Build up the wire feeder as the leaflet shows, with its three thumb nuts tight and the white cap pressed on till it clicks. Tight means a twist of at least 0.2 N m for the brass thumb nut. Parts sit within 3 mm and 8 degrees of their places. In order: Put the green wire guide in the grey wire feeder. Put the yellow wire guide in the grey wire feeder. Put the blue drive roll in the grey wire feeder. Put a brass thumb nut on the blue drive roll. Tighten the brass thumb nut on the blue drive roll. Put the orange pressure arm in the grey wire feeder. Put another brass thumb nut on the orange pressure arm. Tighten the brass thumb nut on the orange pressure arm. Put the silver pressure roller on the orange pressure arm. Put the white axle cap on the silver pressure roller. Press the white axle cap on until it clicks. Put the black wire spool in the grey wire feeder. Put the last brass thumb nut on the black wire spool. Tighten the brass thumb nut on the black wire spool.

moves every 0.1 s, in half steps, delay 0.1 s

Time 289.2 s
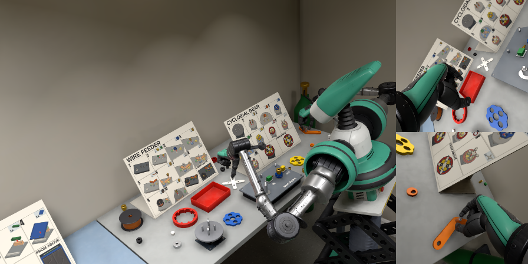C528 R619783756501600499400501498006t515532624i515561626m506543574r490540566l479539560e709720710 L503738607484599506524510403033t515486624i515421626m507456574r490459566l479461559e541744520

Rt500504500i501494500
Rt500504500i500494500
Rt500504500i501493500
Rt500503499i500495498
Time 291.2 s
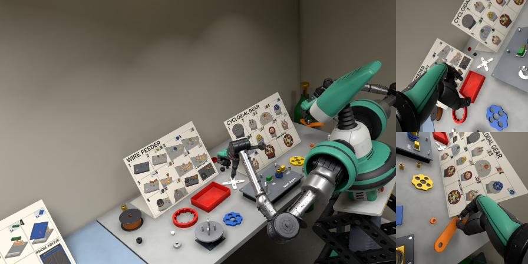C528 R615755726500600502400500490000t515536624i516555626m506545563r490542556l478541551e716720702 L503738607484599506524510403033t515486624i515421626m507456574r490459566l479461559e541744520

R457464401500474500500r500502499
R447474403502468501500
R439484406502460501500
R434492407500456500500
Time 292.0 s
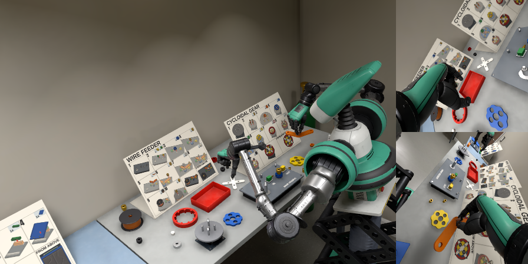C528 R590750687498600504422501437000t515536624i516555626m506545563r490543556l478541551e686720725 L503738607484599506524510403033t515486624i515421626m507456574r490459566l479461559e541744520

R423512417501448503500e365502538
R422512419501448503500e361504525
R422514419498448504500e361510510
R423514420500448504500e362510495
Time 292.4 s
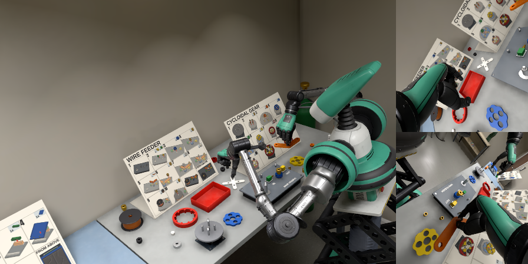C528 R573753670495600503451501413000t515536624i516555626m506545563r490543556l478541551e657721730 L503738607484599506524510403033t515486624i515421626m507456574r490459566l479461559e541744520

R423514420500448504500e362510481
R425516421501450503500e367512470
R433520432501456503500e389514463
R447524445500466504500e416514463
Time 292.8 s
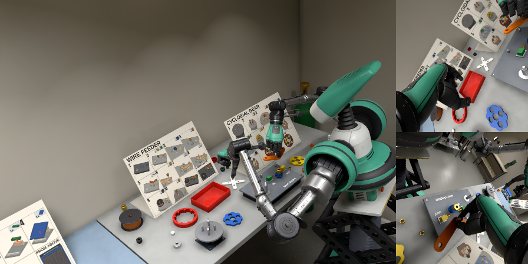C528 R558757653493600502485501401000t515536624i516555626m506545563r490543556l478541551e629724724 L503738607484599506524510403033t515486624i515421626m507456574r490459566l479461559e541744520

R469532467499480502500e453516477
R488538488499492502500e484518492
R497530501
R501518503
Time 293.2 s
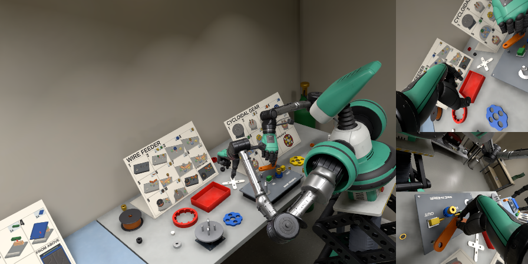C528 R554764649492600501495500400000t515536624i516555626m506545563r490543556l478541551e623727721 L503738607484599506524510403033t515486624i515421626m507456574r490459566l479461559e541744520

hold
hold
hold
R500500500
hold
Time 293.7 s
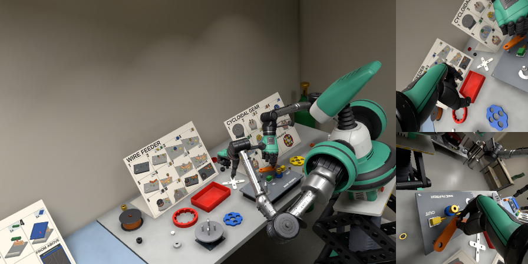C528 R554765649492600501495500400000t515536624i516555626m506545563r490543556l478541551e623727721 L503738607484599506524510403033t515486624i515421626m507456574r490459566l479461559e541744520

hold
hold
R497502496502502492500
R494508495505506485500
R495508497505506485500
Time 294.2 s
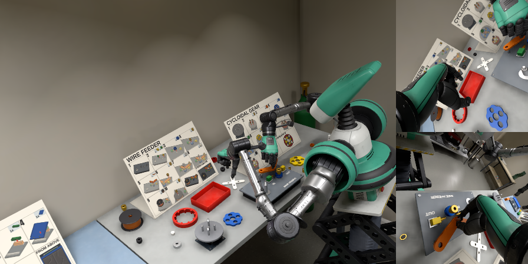C528 R554766648497600502493502400000t515536624i516555626m506545563r490543556l478541551e621727719 L503738607484599506524510403033t515486624i515421626m507456574r490459566l479461559e541744520

R496504498503504490500
hold
hold
hold
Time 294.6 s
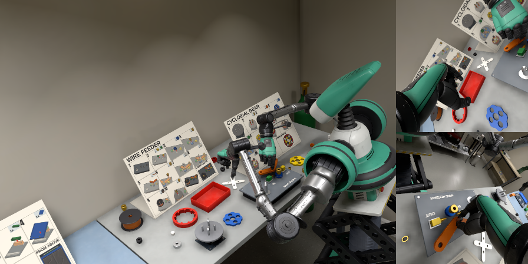C528 R553767648502600503491504400000t515536624i516555626m506545563r490543556l478541551e619727718 L503738607484599506524510403033t515486624i515421626m507456574r490459566l479461559e541744520

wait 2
R501498498
hold
R501502498
R503506499
R503508499
R500506500
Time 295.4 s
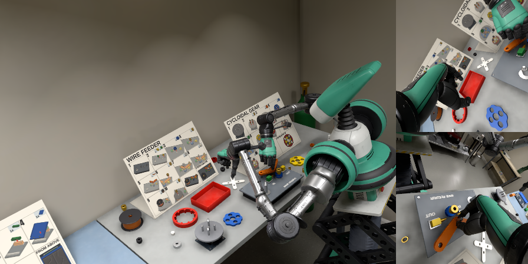C528 R554767648502600503491503400000t515536624i516555626m506545563r490543556l478541551e619727718 L503738607484599506524510403033t515486624i515421626m507456574r490459566l479461559e541744520

R500506500
R500506500
hold
hold
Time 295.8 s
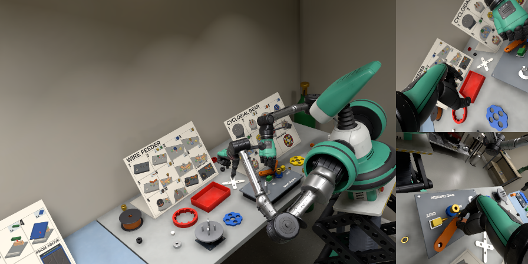C528 R554769648502600503491504400000t515536624i516555626m506545563r490543556l478541551e619728718 L503738607484599506524510403033t515486624i515421626m507456574r490459566l479461559e541744520

hold
R500502500
R500506500
hold
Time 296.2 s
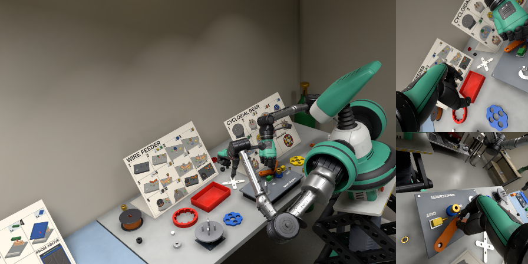C528 R554769648502600503491504400000t515536624i516555626m506545563r490543556l478541551e620728718 L503738607484599506524510403033t515486624i515421626m507456574r490459566l479461559e541744520

hold
hold
R500490500
R500480500
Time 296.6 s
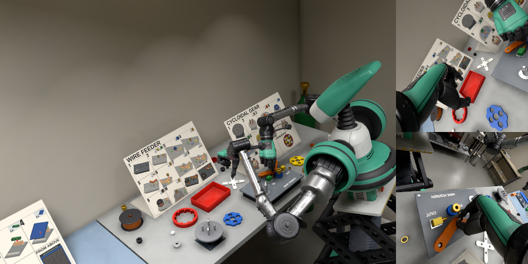C528 R553769648502600503491504400000t515536624i516555626m506545563r490543556l478541551e620728718 L503738607484599506524510403033t515486624i515421626m507456574r490459566l479461559e541744520

R501480498
R501488498
R502494501
hold
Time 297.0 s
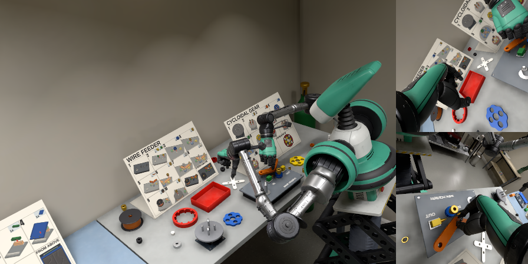C528 R554766648502600503491504400000t515536624i516555626m506545563r490543556l478541551e619727718 L503738607484599506524510403033t515486624i515421626m507456574r490459566l479461559e541744520

R500498500
hold
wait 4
R501502498
R501504498
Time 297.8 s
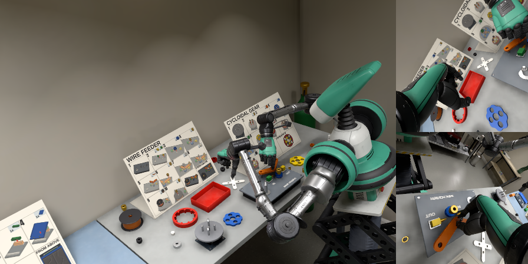C528 R553766648502600503491504400000t515536624i516555626m506545563r490543556l478541551e619727718 L503738607484599506524510403033t515486624i515421626m507456574r490459566l479461559e541744520

R501506498
R502508501
R502508501
R500506500
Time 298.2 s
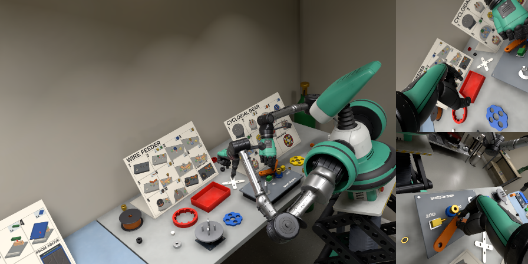C528 R554768648502600503491504400000t515536624i516555626m506545563r490543556l478541551e619728718 L503738607484599506524510403033t515486624i515421626m507456574r490459566l479461559e541744520

hold
hold
R502500501
R502500501500498500500
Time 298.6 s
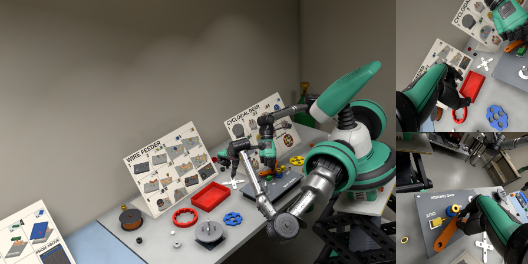C528 R554769648502600503491504400000t515536624i516555626m506545563r490543556l478541551e619728718 L503738607484599506524510403033t515486624i515421626m507456574r490459566l479461559e541744520

hold
hold
R500490500
R500484500
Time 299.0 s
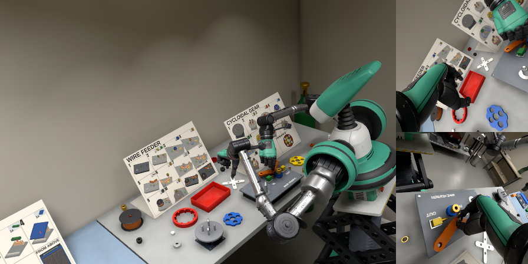C528 R554768648502600503492503400000t515536624i516555626m506545563r490543556l478541551e619728718 L503738607484599506524510403033t515486624i515421626m507456574r490459566l479461559e541744520

R501484498e500486500
R501488498
hold
hold
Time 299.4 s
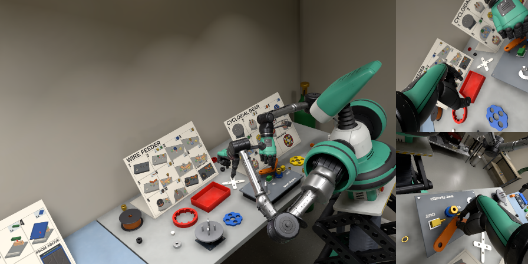C528 R554766648502600503492504400000t515536624i516555626m506545563r490543556l478541551e619726718 L503738607484599506524510403033t515486624i515421626m507456574r490459566l479461559e542744520

hold
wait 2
R499500502501502498500
R498502504502502496500
R498502504
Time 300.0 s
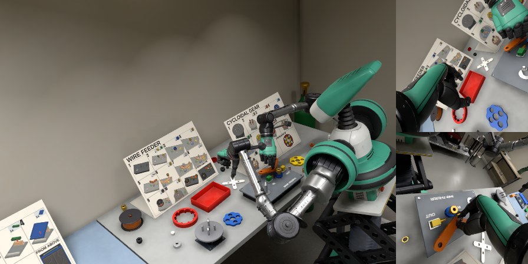C528 R554766648502600504491504400000t515536624i516555626m506545563r490543556l478541551e619726718 L503738607484599506524510403033t515486624i515421626m507456574r490459566l479461559e541744520

hold
R500500500
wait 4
R499502497
R499504497
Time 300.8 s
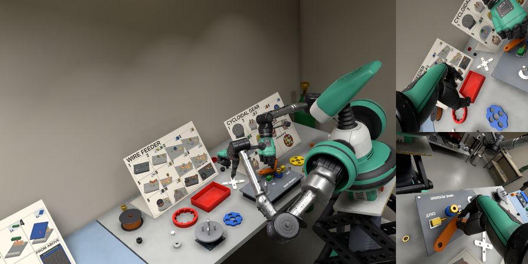C528 R553766648503600504491504400000t515536624i516555626m506545563r490543556l478541551e619726718 L503738607484599506524510403033t515486624i515421626m507456574r490459566l479461559e541744520

R500508500
R502508501
R502508501
R500506500
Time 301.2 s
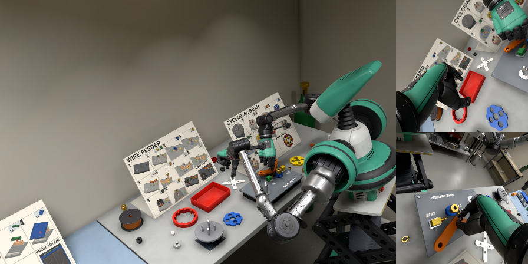C528 R553768648503600504491504400000t515536624i516555626m506545563r490543556l478541551e619727718 L503738607484599506524510403033t515486624i515421626m507456574r490459566l479461559e541744520

R500504500
hold
hold
hold
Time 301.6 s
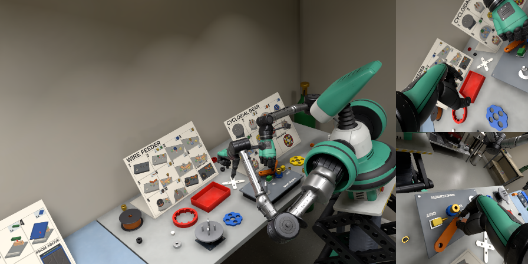C528 R553769648503600504491504400000t515536624i516555626m506545563r490543556l478541551e619727718 L503738607484599506524510403033t515486624i515421626m507456574r490459566l479461559e542744520

R497492501
R497484501
R500484500
R503490499
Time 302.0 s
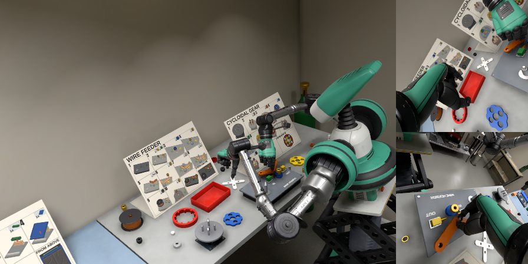C528 R553767648503600504491504400000t515536624i516555626m506545563r490543556l478541551e618727718 L503738607484599506524510403033t515486624i515421626m507456574r490459566l479461559e541744520

R503494499
R500496500
hold
hold
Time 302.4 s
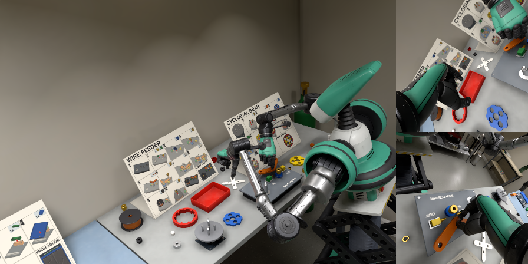C528 R553766648503600504491504400000t515536624i516555626m506545563r490543556l478541551e618726718 L503738607484599506524510403033t515486624i515421626m507456574r490459566l479461559e541744520

hold
R503500499500498500500
hold
hold
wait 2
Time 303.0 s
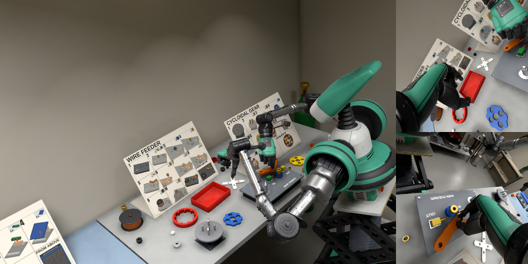C528 R553766648503600504492504400000t515536624i516555626m506545563r490543556l478541551e618727718 L503738607484599506524510403033t515486624i515421626m507456574r490459566l479461559e541744520

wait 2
R503498499
hold
R502502501
R502506501
R502508501
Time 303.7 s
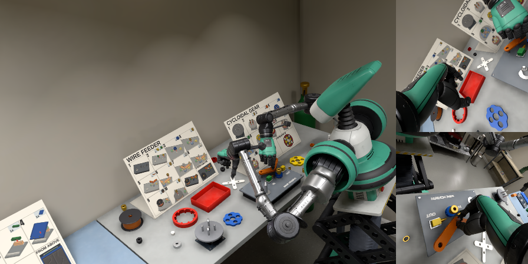C528 R554767648503600504492504400000t515536624i516555626m506545563r490543556l478541551e619727718 L503738607484599506524510403033t515486624i515421626m507456574r490459566l479461559e541744520

R500508500
R500508500
R500508500
R500506500
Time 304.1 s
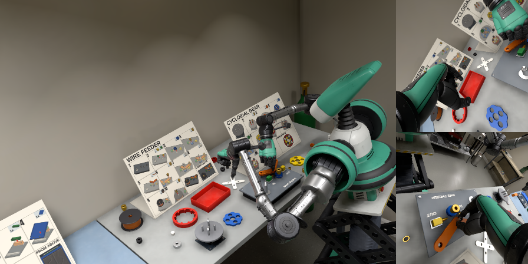C528 R554769648503600504492504400000t515536624i516555626m506545563r490543556l478541551e619728718 L503738607484599506524510403033t515486624i515421626m507456574r490459566l479461559e541744520

hold
hold
hold
R500508500496502498500
R500518500495502497500
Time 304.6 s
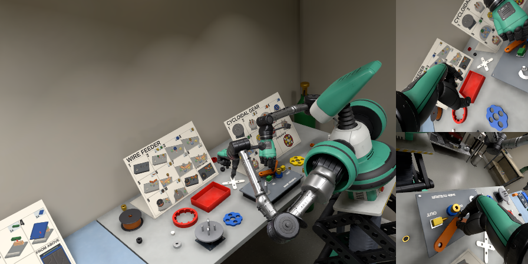C528 R554769648503600504492504400000t515536624i516555626m506545563r490543556l478541551e619729718 L503738607484599506524510403033t515486624i515421626m507456574r490459566l479461559e541744520

R501522503495502497500
R501518503494500499500t501509498i502490496
R500510500t500503499i500497499
R500504500t500500499i500501500
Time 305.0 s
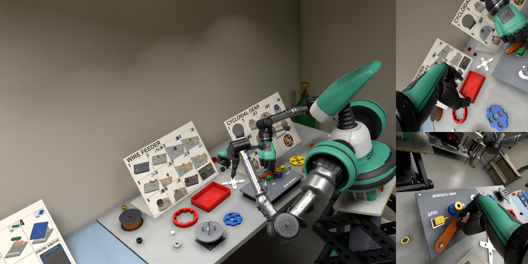C528 R554773648505600499491500400000t515535624i516555626m506545563r490543556l478541551e620732718 L503738607484599506524510403033t515486624i515421626m507456574r490459566l479461559e541744520

Rt500499499i500502500
R500502500t500499500i500502500
Rt500498500i499502500
Rt500494501i499507500m500500502r500499501l500499501
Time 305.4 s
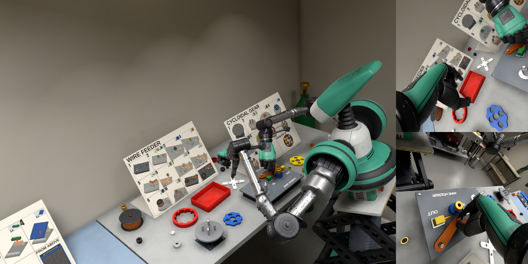C528 R554774648505600499491500400003t515533624i516557626m506545563r490543556l478541551e620732718 L503738607484599506524510403033t515486624i515421626m507456574r490459566l479461559e541744520

Ri499508499r500499502l500499504
Rt500497500m500499507r500498506l500499503
R500494500i500502500m500499504r500499504l501499506e499490502
R500474500m500499507r500499507
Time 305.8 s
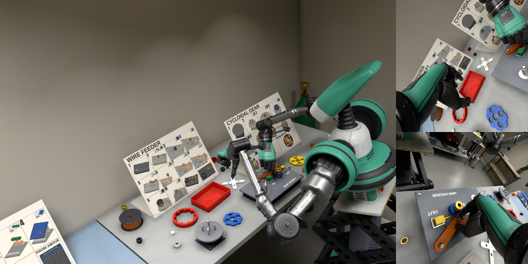C528 R554774648505600499491500400011t515529624i515564625m506544567r490541560l478540554e620731718 L503738607484599506524510403033t515486624i515421626m507456574r490459566l479461559e541744520

R500450500t500501500m500500505r500499505l501499504
R501432498m500500505r500499503
R503428499r500500502
R503442499r500500501
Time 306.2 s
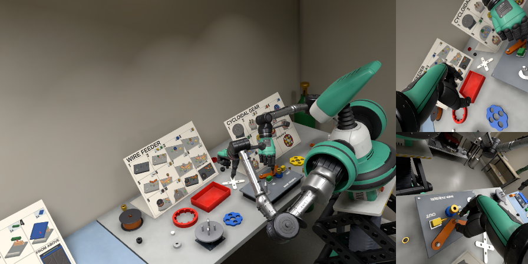C528 R554763648505600499491500400010t515529624i515565625m507543573r490540565l479539559e619726718 L503738607484599506524510403033t515486624i515421626m507456574r490459566l479461559e541744520

R500462500e496478498
R500482500
hold
hold
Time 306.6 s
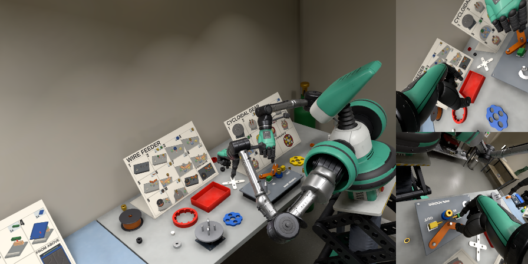C528 R554756648505600499491500400010t515530624i515564625m507543574r490540566l479539559e619723718 L503738607484599506524510403033t515486624i515421626m507456574r490459566l479461559e541744520

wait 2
Rt500496501i500506501m499500504
Rt500483503i500519503m499504521
Rt500469501i502530501m498525542
Rt500465498i505532498m499549545
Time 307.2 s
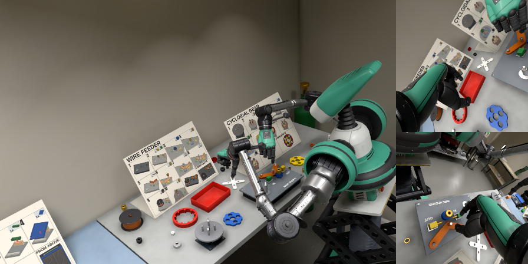C528 R554756648505600499491500400027t515519627i515578628m506544588r490540566l479539559e619723718 L503738607484599506524510403033t515486624i515421626m507456574r490459566l479461559e541744520

Rt500474496i506522496m500556527
Ri506512497m502535508
Rm502519500
hold
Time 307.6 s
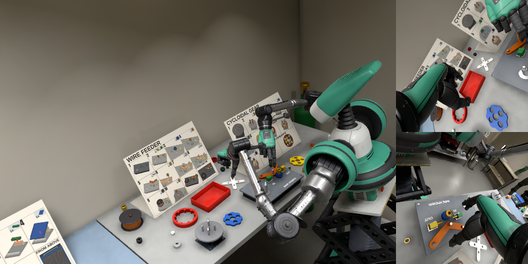C528 R554756648505600499491500400096t515488623i522605624m506601625r490540566l479539559e619723718 L503738607484599506524510403033t515486624i515421626m507456574r490459566l479461559e541744520

R503498504500502500500t500502501i501494501m500496500
R515498519504506500500t500508502i500488502m500489500
R532500536506512501500t500511501i500485501m500489500
R545500549510516503500t501513501i500488500m500488500
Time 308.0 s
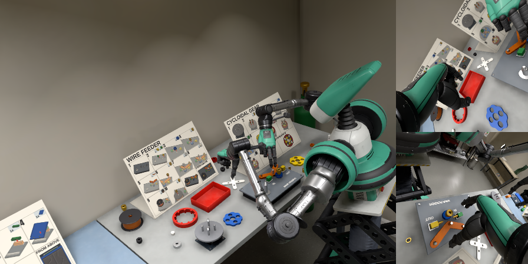C528 R556756651505600501488502401090t514492624i523597626m506597625r490540566l479539559e623723721 L503738607484599506524510403033t515486624i515421626m507456574r490459566l479461559e541744520

R552498557510520503500i500490500m500488500
R555498560512520504500i500489500m500488500e582486532
R555500560512520504500t500503498i500489500m500488500e585484526
R555498560512520504500t499508499i500489500m500489500
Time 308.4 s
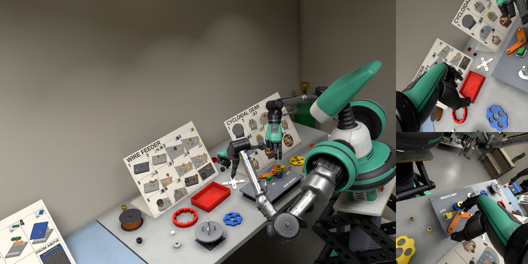C528 R566756663502600508474508404064t516504625i523582626m506583626r490540566l479539559e640721727 L503738607484599506524510403033t515486624i515421626m507456574r490459566l479461559e541744520

R555500560512520504500t499510500i500495500m500495500
R555500560512520504500t500512500i500496500m500496500
R555500560512520504500t500501500m500499500
R553498560512520504500t500503499i500496499m500496499r500500499l500500499
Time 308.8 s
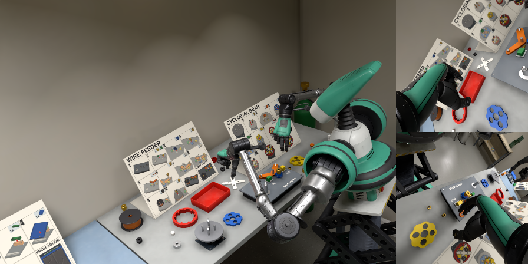C528 R577756677501599516460515410044t515515625i523574626m506574626r490540566l479539559e659720730 L503738607484599506524510403033t515486624i515421626m507456574r490459566l479461559e541744520

R553498560511520505500t500501500i501500500m500499500r500500501l500500501
R555500560511520505500t500505500i500501500r500500501
R555500560511520505500t500505500l500500501
R552500561510518507500i500498500m500499500r500500499l500500499
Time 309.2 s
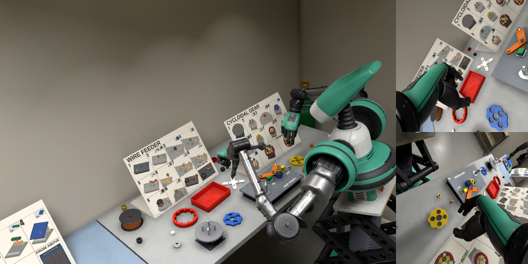C528 R589756690499597523446519418040t515517624i524573625m506572625r490540567l479539560e679720727 L503738607484599506524510403033t515486624i515421626m507456574r490459566l479461559e541744520

R551498563508518506500t500502500i501500500m500501500r500500499l500500499
R551498565508516506500i500501500
R548498566505514507500i500501500m500501500
R545498567504512506500
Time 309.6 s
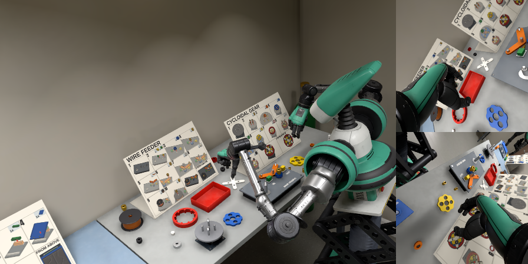C528 R599756703497596529435520426038t515520624i524573625m506573625r490540566l478539559e697720719 L503738607484599506524510403033t515486624i515421626m507456574r490459566l479461559e541744520

R543496570502510505500
R543496572499508506500e546504465
R540496573496506507500e537508469
R537496574495506506500
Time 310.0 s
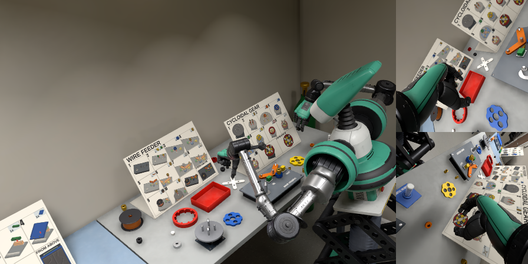C528 R608755718494595529429517431038t515520624i524573625m506573625r490540566l478539559e707720712 L503738607484599506524510403033t515486624i515421626m507456574r490459566l479461559e541744520

R534494577496506505500
R528498579496508505500
R521498579493510505500
R511500581492514507500
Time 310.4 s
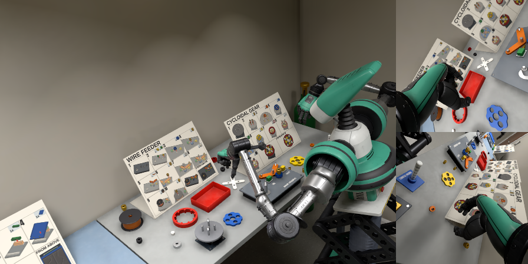C528 R614755735491596526425511434038t515520624i524573625m506573625r490540566l478539559e709720710 L503738607484599506524510403033t515486624i515421626m507456574r490459566l479461559e541744520

R502502581490516506500
R490504580491520505500
R479506579489524504500
R469508576489526504500
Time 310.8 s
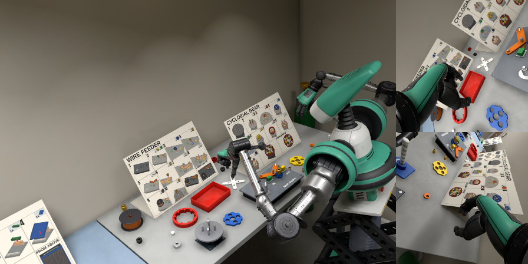C528 R613755751490598519417503444038t515520624i524573625m506573625r490540566l478539559e703720715 L503738607484599506524510403033t515486624i515421626m507456574r490459566l479461559e541744520

R464510574489528504500
R460512572489530504500
R457512570488530501500
R454512566488532501500
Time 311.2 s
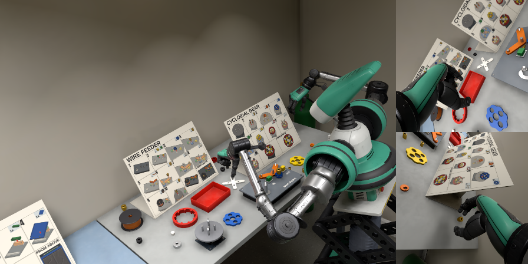C528 R606758767491599512408496462038t515520624i524573625m506573625r490540566l478539559e693721722 L503738607484599506524510403033t515486624i515421626m507456574r490459566l479461559e541744520

R449516562489534499500
R441522547488536496500e441500525
R433528527489538495500
R433532500492538494500
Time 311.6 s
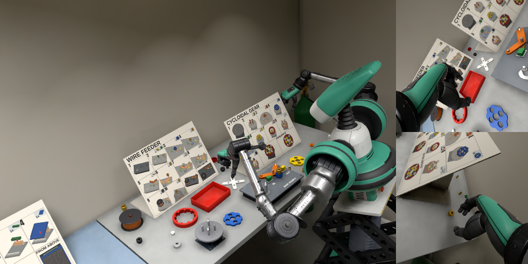C528 R595762778495600504401496486038t515520624i524573625m506573625r490540566l478539559e680722727 L503738607484599506524510403033t515486624i515421626m507456574r490459566l479461559e541744520

R440538482493532492500
R459538480495522496500
R479536488499512497500
R494526495
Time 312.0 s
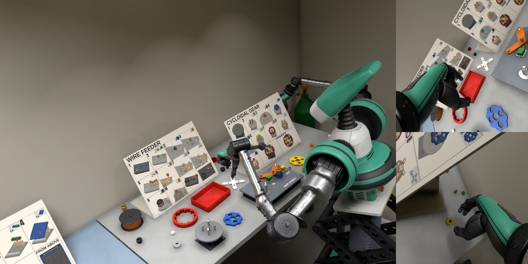C528 R585770775501600499400501506038t515520624i524573625m506573625r490540566l478539559e676723728 L503738607484599506524510403033t515486624i515421626m507456574r490459566l479461559e541744520

R497516496
hold
hold
hold
